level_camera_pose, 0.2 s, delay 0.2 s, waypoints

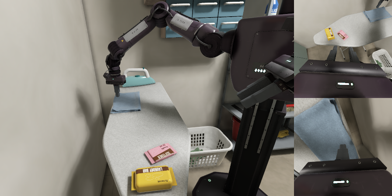R -197 334 859, 0 100 1, -97 0 25, 0. L 236 154 336, -69 68 24, 33 0 95, 38. Camera 1269, -2 39 92, 100 4 0
R451583465500600501403500525000 L559538334431568524533500595038

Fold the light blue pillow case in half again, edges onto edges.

R454588445501600500412500547000 L559539334431568524533500594038
